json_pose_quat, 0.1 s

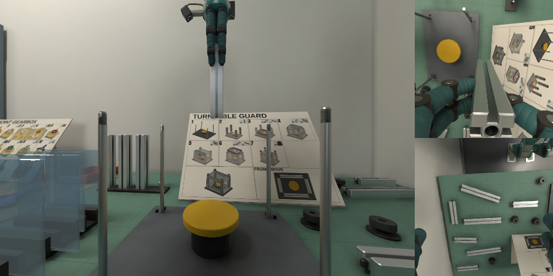R 305 -433 429, 0 0 -100, 0 100 0, 126, tips 0 -75 146, 12 74 147, -12 74 147. L 519 18 352, 3 -1 -100, 100 0 3, 16, tips 0 17 145, 12 -16 146, -12 -17 146. Base. Head 6 0. Camera 190 9 173, 100 10 0, 10 -100 0
{"right": {"position": [0.305, -0.433, 0.429], "rotation": [0.001, 0.000, 1.000, 0.000], "gripper": 0.126, "thumb": [0.000, -0.075, 0.146], "index": [0.012, 0.074, 0.147], "middle": [-0.012, 0.074, 0.147]}, "left": {"position": [0.519, 0.018, 0.352], "rotation": [0.012, 0.706, 0.708, 0.008], "gripper": 0.016, "thumb": [0.000, 0.017, 0.145], "index": [0.012, -0.016, 0.146], "middle": [-0.012, -0.017, 0.146]}, "base": [0.000, 0.000, 0.000], "head": [0.097, 0.002]}

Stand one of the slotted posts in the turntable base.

{"left": {"position": [0.500, -0.021, 0.353], "rotation": [0.013, 0.706, 0.708, 0.007], "gripper": 0.001, "thumb": [0.000, -0.006, 0.133], "index": [0.012, 0.001, 0.138], "middle": [-0.012, 0.002, 0.138]}, "base": [0.000, 0.000, -0.001]}
